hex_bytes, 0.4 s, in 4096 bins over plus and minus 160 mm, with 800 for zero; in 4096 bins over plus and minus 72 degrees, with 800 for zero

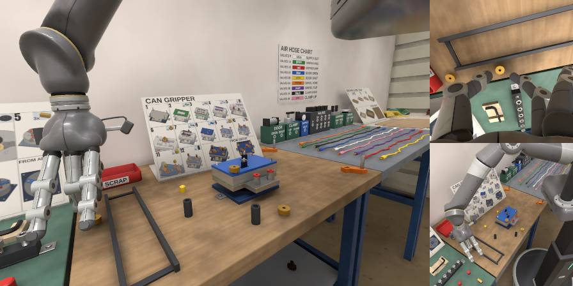R -266 181 362, 2 100 -4, 30 -4 -95, 36, tips 0 -31 176, 30 122 159, 0 28 178, -30 124 157. Base. Camera 241, -1 22 98, 100 6 0

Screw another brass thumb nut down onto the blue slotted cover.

7F180180F80280C7F2C37800800800800800800800800800800800800800800800
